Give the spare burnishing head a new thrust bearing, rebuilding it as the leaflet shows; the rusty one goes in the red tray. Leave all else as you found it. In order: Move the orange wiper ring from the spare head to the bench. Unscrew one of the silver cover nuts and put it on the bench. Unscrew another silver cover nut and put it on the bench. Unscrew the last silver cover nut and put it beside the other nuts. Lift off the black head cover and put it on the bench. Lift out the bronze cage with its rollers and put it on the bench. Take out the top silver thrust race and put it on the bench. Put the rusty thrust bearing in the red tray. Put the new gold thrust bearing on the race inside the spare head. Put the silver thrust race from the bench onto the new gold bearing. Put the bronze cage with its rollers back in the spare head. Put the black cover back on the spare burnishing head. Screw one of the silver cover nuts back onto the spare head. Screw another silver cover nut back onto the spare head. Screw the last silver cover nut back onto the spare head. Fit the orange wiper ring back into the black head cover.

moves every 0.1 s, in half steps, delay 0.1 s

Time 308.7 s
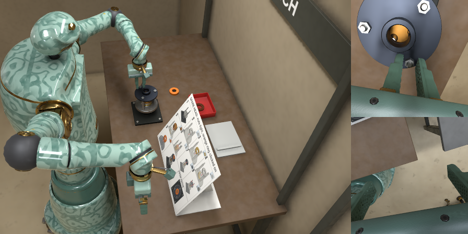C548 R487744387500600500514500401110e419668371 L471784555500600500409500458020e436727618

L498500501500384500500
L498498501500384500500
L499498498500382500500e502490499
L499498498500382500500
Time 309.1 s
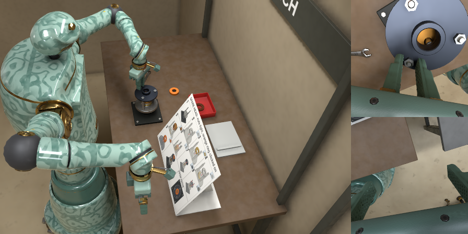C548 R487744387500600500514500401110e419668371 L471784556500600500473500404020e436723618

L499500498500384500500
L500500500500384500500
L500500500500386500489
L498498501500422500500
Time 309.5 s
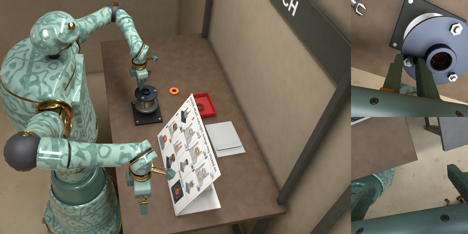C548 R487744387500600500514500401110e419668371 L471784555500600500557500418020e437720618

L500498500500468500500
L499498498
L499498498500504500494
L499498498498540501494
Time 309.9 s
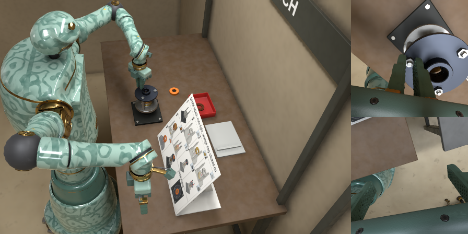C548 R487744387500600500514500401110e419668371 L471784556500600501575500434012e437720618

L499498498498584501500
L499498498498606501500
L499498498497612499500
L499498498497614499500
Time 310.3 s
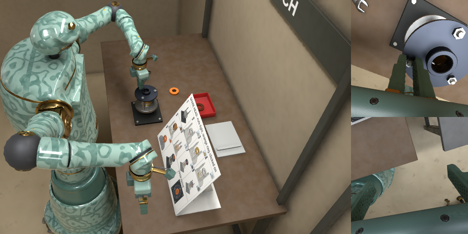C548 R487744387500600500514500401110e419668371 L471784556500600500524500403012e436722618

L499498498500614500500
L501498497500612500500
L501498497498612501500
L501498497498612501500
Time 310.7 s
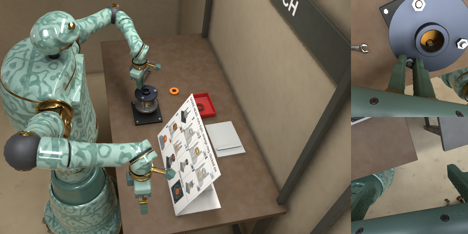C548 R487744387500600500514500401110e419668371 L471785556500600501444500417012e436725618

L501498497497612499500
L501498497497614499500
L499498498499614498500
L499498498499612498500e496524497
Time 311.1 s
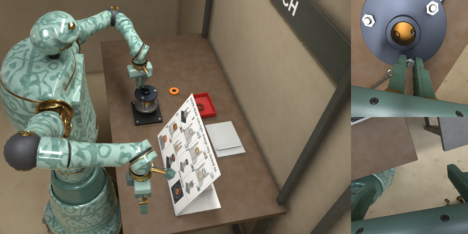C548 R487744387500600500514500401110e419668371 L471785556500600500401500487012e435729618

L499498498500612500500
L499498498498612501500
L499498498498612501500
L499498498499612498500
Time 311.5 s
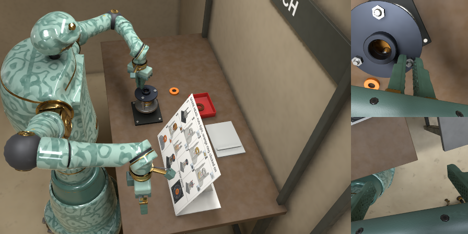C548 R487744387500600500514500401110e419668371 L471785556500600500424500565012e434733618

L499498498499612498500
L499498498498614501500
L499498498498612501500
L499498498500588500500
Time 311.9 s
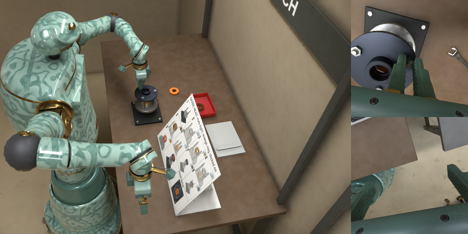C548 R487744387500600500514500401110e419668371 L471785556500600500498500600012e434737617

L499498498499558498500
L499498498499544498500
L499498498500540500500
L499498498500540500500
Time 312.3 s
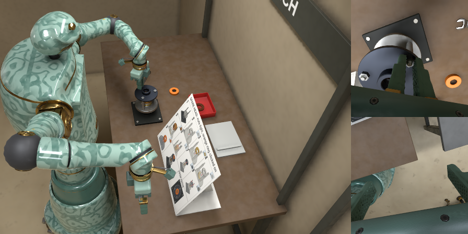C548 R487744387500600500514500401110e419668371 L471785556500600500541500591012e434738616

L499498498500540500500
L499498498498528501500
hold
L499498498500504500500
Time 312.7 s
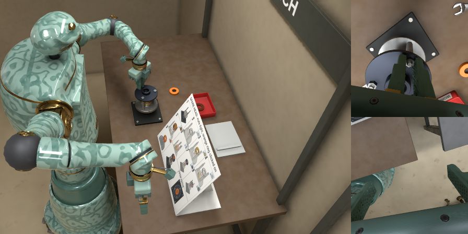C548 R487744387500600500514500401110e419668371 L471785556500600500560500580012e433739616

hold
L499498498500502500514
L499498498500502500508
hold
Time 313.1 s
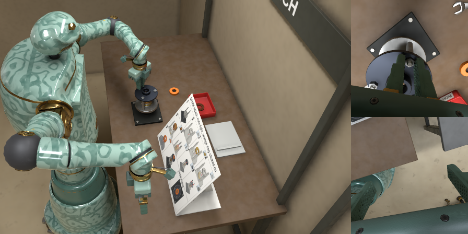C548 R487744387500600500514500401110e419668371 L471785556500600500560500580026e434739616

hold
hold
hold
L498488501
L501474502500498500500
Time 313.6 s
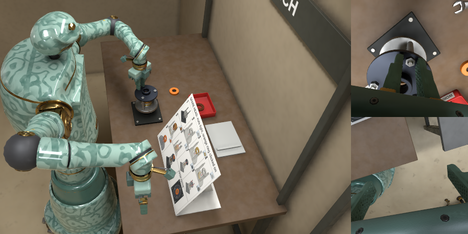C548 R487744387500600500514500401110e419668371 L471784556500600500561500579020e434739616

L508462507500488500500
L516458514500472500540e504474504
L529470523500438500540
L540486531500410500540
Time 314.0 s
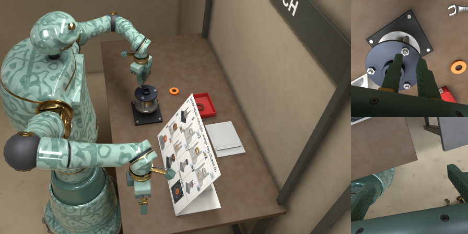C548 R487744387500600500514500401110e419668371 L475776559500600500540500592053e435733617

L546496535500396500513
L546498535500394500500
L546498535502394499500
L546498535502394499500
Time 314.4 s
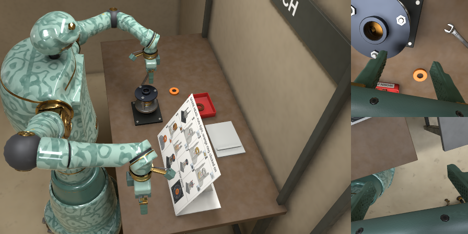C548 R487744387500600500514500401110e419668371 L485776566500600500463500593066e435728618

L545506536500392500500
L545514536500392500500
L541522533502394499500
L539528530502394499500
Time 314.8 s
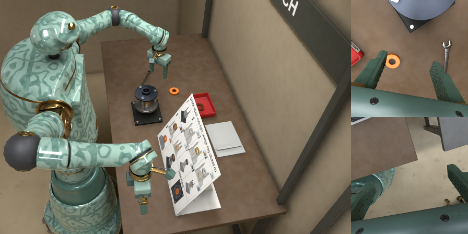C548 R487744387500600500514500401110e419668371 L495779574500600500407500538066e437726617

L536536527502394499500
L532540524502394499500
L529542523500394500500
L529544523499394498500
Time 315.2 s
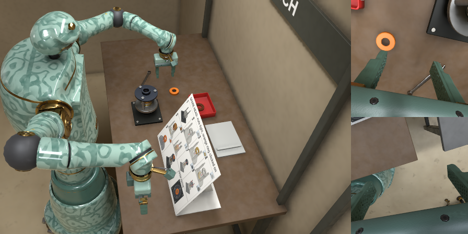C548 R487744387500600500514500401110e419668371 L502787579499600500408499460066e440727615

L529544523502394499500
L529544523502394499500
L529544523500394500500
L529544522499396498500
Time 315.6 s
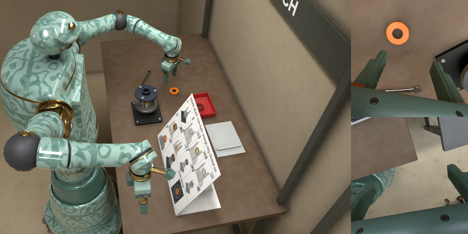C548 R487744387500600500514500401110e419668371 L509797585499600500465500406066e443730612

L526546521502404499500
L521548516502420499500
L513542509500452500500
L506530504499484498500
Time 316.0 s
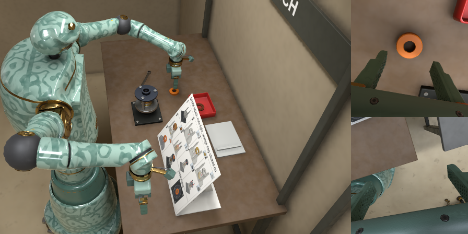C548 R487744387500600500514500401110e419668371 L513807588499600500522500402066e447734608

L500516500
hold
hold
hold
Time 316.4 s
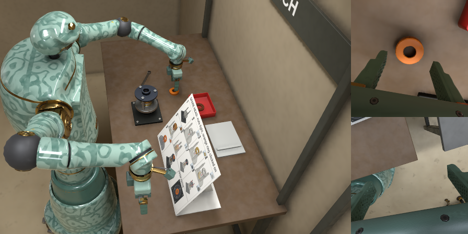C548 R487744387500600500514500401110e419668371 L513809588500600500522500402066e446735608

L500512500
L499526498
L497540499
L497546499
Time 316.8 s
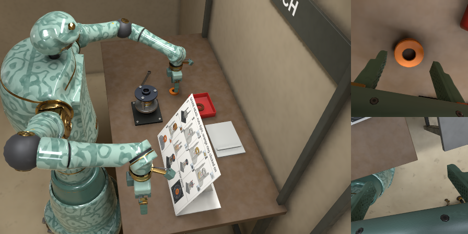C548 R487744387500600500514500401110e419668371 L513814588500600500522500402066e447737606

L500540500
L500530500
L498516501
hold
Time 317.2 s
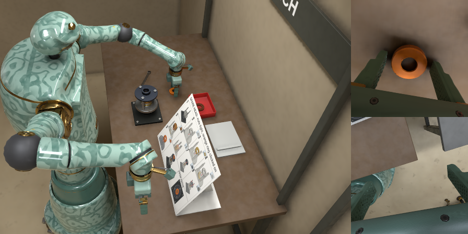C548 R487744387500600500514500401110e419668371 L513821588500600500522500402066e447741604

hold
L500498500500498500460
L500498500500498500460
L500498500500500500460
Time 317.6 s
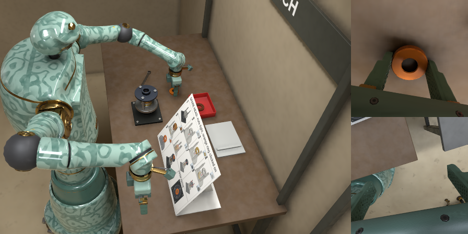C548 R487744387500600500514500401110e419668371 L513821588500600500523500403051e447741604

L498500501500500500490
L500500500500500500490
L500500500500500500490
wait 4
L497486499
L497468499
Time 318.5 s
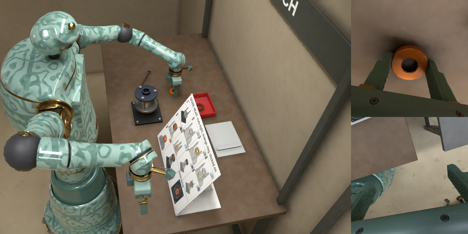C548 R487744387500600500514500401110e419668371 L513821588500600500523500403051e447741605

L496442497
L491422491
L480408477
L466406463
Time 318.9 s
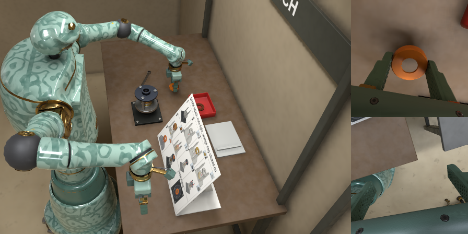C548 R487744387500600500514500401110e419668371 L512807587501600500523500403051e445733610

L460406455501500502500
L455410451
L454412447
L453416445
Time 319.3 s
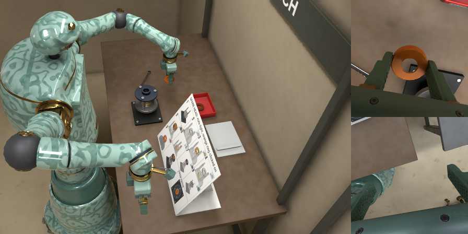C548 R487744387500600500514500401110e419668371 L504788577501600501523500403051e442723614

L446434435
L436456425
L429478419
L429494419
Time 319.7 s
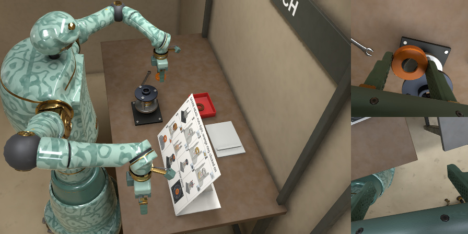C548 R487744387500600500514500401110e419668371 L492775562501600501523500403051e442717614

L438504428
L452508443
L469516464
L485522483
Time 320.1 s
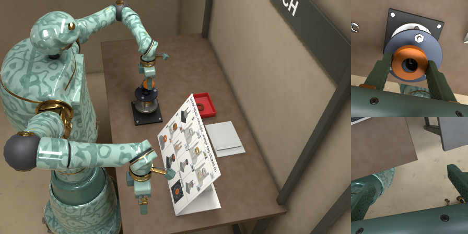C548 R487744387500600500514500401110e419668371 L480776549501600500523500403051e446717612

L495514494
hold
hold
L500500500
L501504502
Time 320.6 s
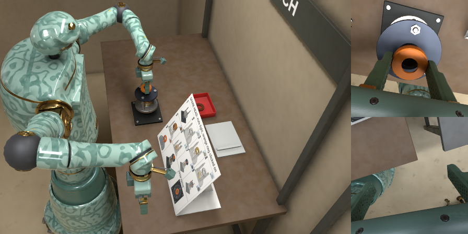C548 R487744387500600500514500401110e419668371 L479779547500600500523500403051e446718611

L501508502
L500510500
L500510500
L498510501
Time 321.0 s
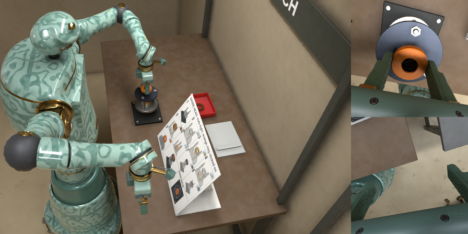C548 R487744387500600500514500401110e419668371 L479781547500600500523500403051e446719611

L498510501
L500512500
L500510500
L500508500
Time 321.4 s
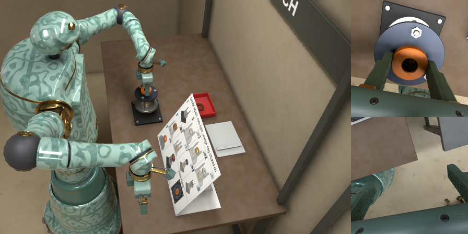C548 R487744387500600500514500401110e419668371 L479783548500600500523500403051e446721611

L500508500
L500508500
hold
hold
L500506500
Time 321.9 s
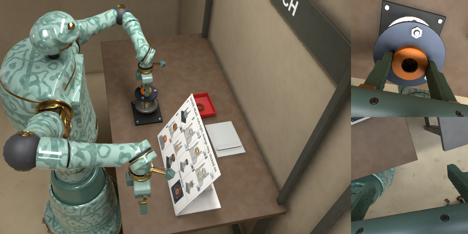C548 R487744387500600500514500401110e419668371 L479783548500600499523499403051e446721611

L500502500
L500500500
L500498500
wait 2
L502498499503500501516
hold
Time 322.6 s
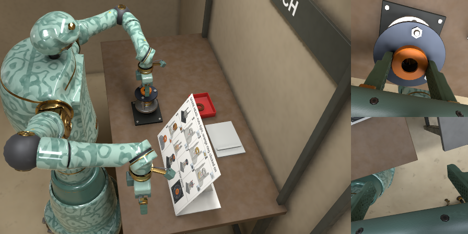C548 R487744387500600500514500401110e419668371 L479783548500600499523499403054e446721611

L500498500
L498498501500500500500
hold
hold
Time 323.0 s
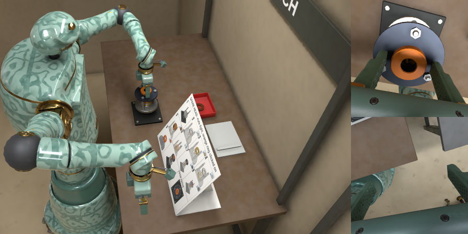C548 R487744387500600500514500401110e419668371 L479783547500600500523500403067e446720611

L500500500
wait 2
L498488501
L498474501
L498454505
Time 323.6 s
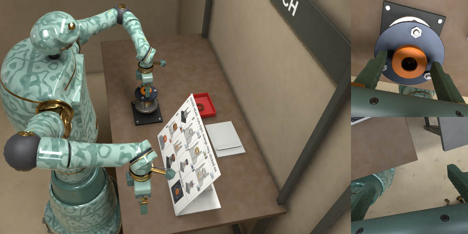C548 R487744387500600500514500401110e419668371 L479781548500600500523500403067e446719611

L496438511
L491436531500492500500
L486446554500482500540
L482460576500472500540
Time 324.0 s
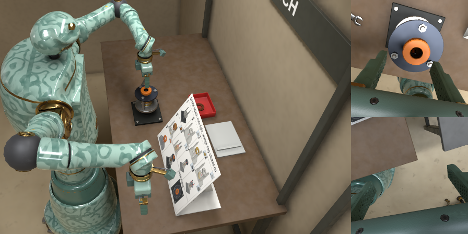C548 R487744387500600500514500401110e419668371 L477768554501600500529500404076e440711616

L479474588500466500534
L478482596501466502500
L479482593501466502500
L480484586501468502500
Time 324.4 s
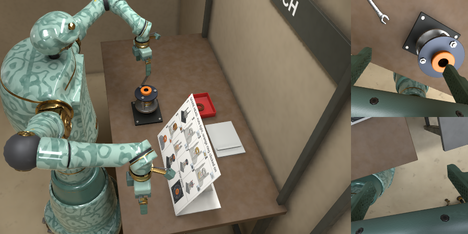C548 R487744387500600500514500401110e419668371 L473763574501600500551500414110e422710625

L482486576501472502500
L487490555500480500500
L493494535502486499500
L497496517
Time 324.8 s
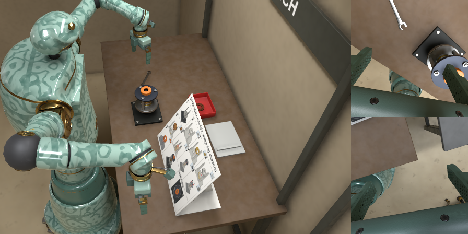C548 R487744387500600500514500401110e419668371 L470761586501600500564499424110e412711628

hold
hold
hold
hold
